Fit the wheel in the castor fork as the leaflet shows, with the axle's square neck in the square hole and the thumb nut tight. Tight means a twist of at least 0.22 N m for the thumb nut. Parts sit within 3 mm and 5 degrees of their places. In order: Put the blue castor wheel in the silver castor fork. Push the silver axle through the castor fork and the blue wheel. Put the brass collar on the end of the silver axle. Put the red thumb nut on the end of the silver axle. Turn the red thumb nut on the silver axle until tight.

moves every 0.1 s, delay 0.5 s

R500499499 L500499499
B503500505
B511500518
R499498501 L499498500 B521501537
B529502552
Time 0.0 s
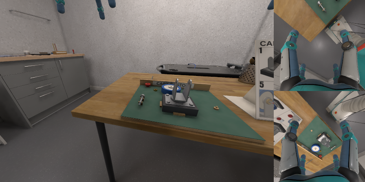C524 R580474301500600500403500524126t500427623i572500623m500572623r428500623e628449256 L474473321500600500597500476126t500573623i573500623m500427623r427500623e411452309 E514524

L498500502 B535503561
B538505560
R499499500 B537507551
B532509535
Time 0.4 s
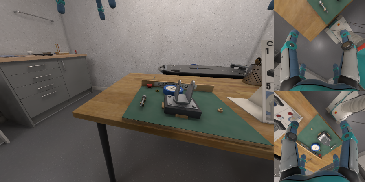C524 R576476302500600500403500524126t500427623i572500623m500572623r428500623e625452255 L470476323500600500597500477126t500573623i573500623m500427623r427500623e408455311 E514524

R500498498 B524510516
R502497496 L502497497 B515512500
hold
hold
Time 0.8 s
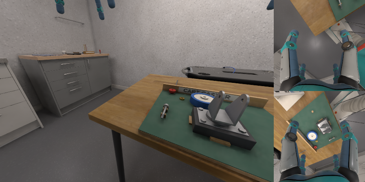C524 R573476303500600500403500522126t500427623i572500623m500572623r428500623e623452254 L467476322500600500598500478126t500573623i573500623m500427623r427500623e406455310 E514524

hold
hold
hold
hold
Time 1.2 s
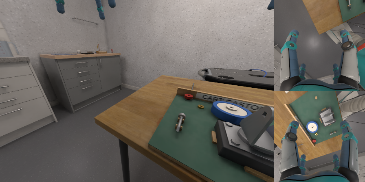C525 R573478298500600499403500525126t500427623i572500623m500572623r428500623e621454253 L468478320500600499597500475126t500573623i573500623m500427623r427500623e404457307 E514524

hold
hold
hold
hold
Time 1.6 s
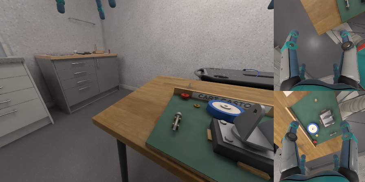C525 R573478298500600500403500524126t500427623i572500623m500572623r428500623e622454253 L468478320500600500597500476126t500573623i573500623m500427623r427500623e404457307 E514524

B500500500 E494500
E473501
E442502
E409503
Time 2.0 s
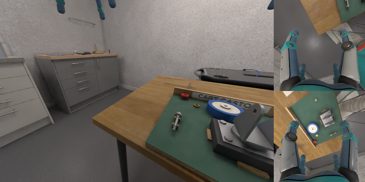C525 R573478298500600500403500524126t500427623i572500623m500572623r428500623e622454254 L468478320500600500597500476126t500573623i573500623m500427623r427500623e404457308 E514524

L501500501 E382503
E367504
E367504
R501499499 E380504
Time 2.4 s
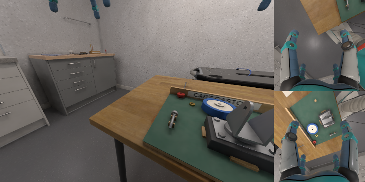C524 R572476302500600500402500521126t500427623i572500623m500572623r428500623e622452260 L466476320500600500598500479126t500573623i573500623m500427623r427500623e403455306 E511524

E407503
E442501
hold
hold
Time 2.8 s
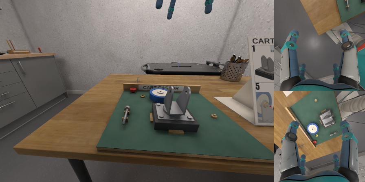C524 R532477324500600500403500478126t500427623i572500623m500572623r428500623e596453306 L429477295500600500597500523126t500573623i573500623m500427623r427500623e378456256 E482525

hold
hold
hold
hold
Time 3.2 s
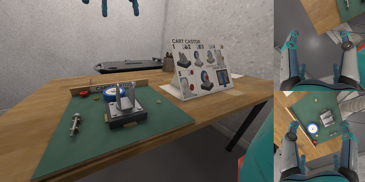C526 R487478329500600500422500437126t500427623i572500623m500572623r428500623e552453341 L407477257500600500577500563126t500573623i573500623m500427623r427500623e379456199 E460526

R498508501500499500500t500501500e502500500 L505505505499499500500t500497500i496500500m500504500r504500500e501497503
R496520504500498500500t500504501i494500502m500494502r506500502e505500500 L511513511499497500500t500491500i491500500m500509500r509500500e503494508
R494532508500497500500t500503500i497500500m500497500r503500500e506499501 L517521519498495500500t500488500i488500500m500512500r512500500e506491511
R491541510500496500500t500503501i495500502m500495502r505500502e505501501 L522528524497494499500t500489500i489500500m500511500r511500500e509487518
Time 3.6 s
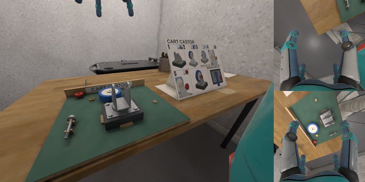C526 R481475328500600500425500434126t500427623i572500623m500572623r428500623e546450342 L404474253500600500575500566126t500573623i573500623m500427623r427500623e377453194 E459526

R490546512500495501500t500506502i491500503m500491503r509500503e500510503 L524531526497493499500t500492500i489500500m500511500r511500500e512488523
R490549513500495501500t500503499i498500499m500498499r502500499e497520504 L525533527497492500500t500494500i489500500m500511500r511500500e512498529
R490550513500495500500t500502499i500500498m500500498r500500498 L525534528497492500500t500495500i489500500m500511500r511500500
R489549512501495500500t500501498i502500497m500502497r498500497 L525534528498492499500t500495500i489500500m500511500r511500500
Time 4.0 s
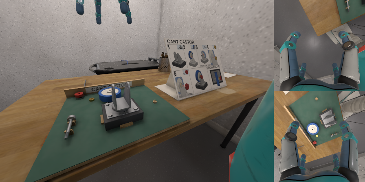C526 R480482329500600500426500433126t500430624i570500624m500570624r430500624e547451342 L407479257500600498573501568120t500567623i566500624m500434624r434500624e378452196 E459526

R489549512501495500500t500499500i502500499m500502499r498500499 L525534527498492499500t500494500i489500500m500511500r511500500
R490548512500495501500t500505501i493500501m500493501r507500501 L525534527497493499500t500492500i489500500m500511500r511500500
R492541511500496501500t500502501i497500501m500497501r503500501 L526535528497493500500t500491500i488500500m500512500r512500500
R494532509500496500500t500506501i492500502m500492502r508500502 L526535528497492500500t500491500i488500500m500512500r512500500
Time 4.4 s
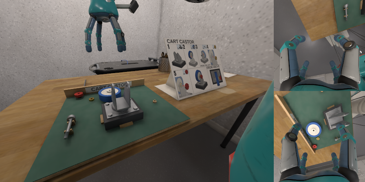C526 R475503335500600499431500428116t500435624i564500625m500564625r436500625e547455343 L417493269501600493565504576095t500556624i553500623m500447623r447500623e383448206 E459526

R496520505t500498499i503500499m500503499r497500499 L525533528497492499500t500491500i487500500m500513500r513500500
R498511502 L525533529498492499500t500488500i489500500m500511500r511500500
R499505501501500501500 L526534529498493500500t500487500i494500500m500506500r506500500
R499502500 L525533527497493500500t500487500i496500500m500504500r504500500
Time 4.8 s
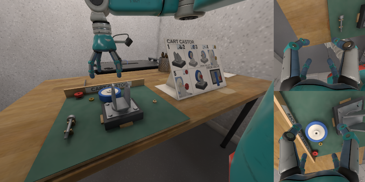C526 R470525340500600499437500422113t500437624i563500624m500563624r437500624e543466344 L428509281504599488556508583075t500548624i540500623m500460623r460500624e390456222 E459526

R500500500500499500500 L521527522498494500500t500497499i494500498m500506498r506500498
L515520516499495500500t500495498i489500496m500511496r511500496
R501498499500500500500 L509512511t500497500i500500499m500500499r500500499
L506506506500498500500i503500501m500497501r497500501
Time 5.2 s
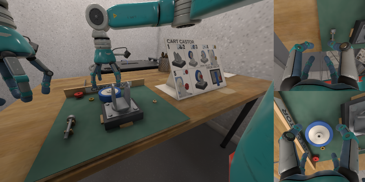C526 R468533343500600499439500421114t500436623i563500624m500563624r437500624e540472344 L439525294506599484545511588049t500535624i527500624m500473624r473500624e401465236 E459526

L503503503
R500499499 L502501501
L501500500500500500500
L501499500
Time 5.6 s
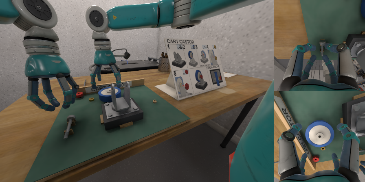C526 R468534343500600500440500420116t500435623i565500623m500565623r435500623e540472344 L447536303508598481538515591033t500527622i519500621m500481621r481500621e416474245 E459526

hold
hold
hold
R501498499 L500498499
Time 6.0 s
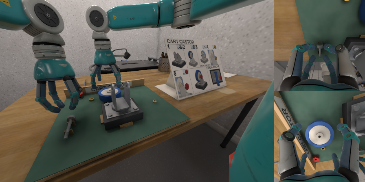C526 R468534343500600500440500420116t500435623i565500623m500565623r435500623e540472344 L448538305509598481537515592035t500524623i524500623m500476623r476500623e419475247 E459526

R501497499 L500497499
R501497499 L501497499
hold
hold
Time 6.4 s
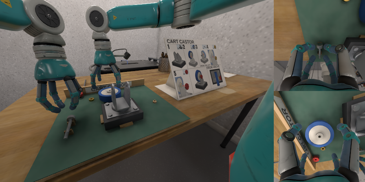C526 R468534343500600500440500420116t500435623i565500623m500565623r435500623e540472344 L448538305509598481537515592035t500524623i524500623m500476623r476500623e419475247 E459526

hold
R501508499 L501506499
R501517499 L502514498
R501523499 L503517497
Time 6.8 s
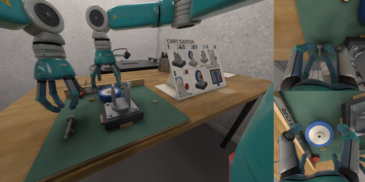C526 R468534343500600500440500420116t500435623i565500623m500565623r435500623e540472344 L448538305509598481537515592035t500524623i524500623m500476623r476500623e419475247 E459526

R501522499 L503516496
R501517499 L502512496
R501511499t500506500i496500500m500496500r504500500 L501508498t500495500i496500500m500504500r504500500
R500506499 L501504499t500494500
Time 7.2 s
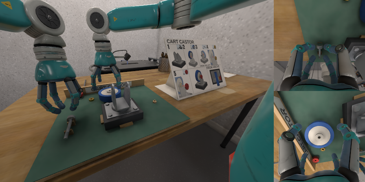C526 R468536343500600500440500420116t500435623i565500623m500565623r435500623e540473344 L448540304509598481537515592035t500524623i524500623m500476623r476500623e419476247 E459526

R500502499i496500500m500496500r504500500 L501502499t500494500i495500500m500505500r505500500
R501500500t500502500i496500500m500496500r504500500 Lt500494500i495500500m500505500r505500500
R501499500i496500500m500496500r504500500 Lt500494500i495500500m500505500r505500500
Rt500501500i496500500m500496500r504500500 Lt500494500i495500500m500505500r505500500
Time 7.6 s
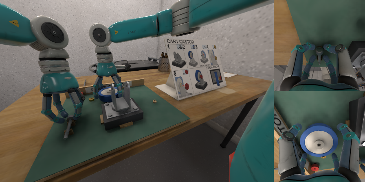C526 R469545342500600500440500420116t500436623i565500623m500565623r435500623e540478344 L449547303509598481537515592035t500524623i524500623m500476623r476500623e419480247 E459526

Rt500502500i496500500m500496500r505500500 Lt500498500i495500500m500500499r500500499
Rt500503500i495500500m500495500r505500500 Lt500500499i495500500m500500499r499500499
Rt500503500i495500500m500495500r505500500 Lt500497499i499500499m500503499r503500499
Rt500503500i495500500m500495500r499500500 Lt500492497i494500497m500510497r510500497
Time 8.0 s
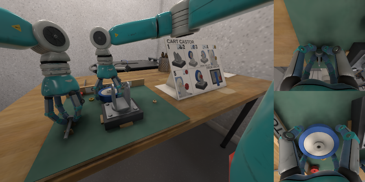C526 R469547342500600500440500420105t500442623i559500623m500559623r440500623e539479344 L449548303509598481537515592022t500516624i518500623m500481623r481500623e420481247 E459526

Rt500499500i499500500m500499500r501500500 Lt500489495i489500493m500515494r515500494
Rt500504500i492500500m500492500r509500500
Rt500509500i485500500m500485500r518500500 Li490500495m500515493
R500497499t500513500i480500499m500480499r521500499 L500497499i492500496r514500493
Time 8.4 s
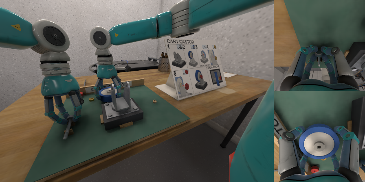C526 R469547342500600500440500420098t500444623i555500623m500555623r444500623e539479343 L449548303509598481537515592020t500514624i514500624m500481623r482500623e420481247 E459526

R501488499 L500489499m500516492r515500493
R501478498500501501500 L500481499500499500500t500491495i491500496m500517492r516500492
R503471495496503504500 L502480498501493500500t500490495i489500495m500518491r517500492
R507469492491505507500 L504484496502487499500
R509471490488507509500 L504488496502484499500t500489494i487500493m500518490r517500491
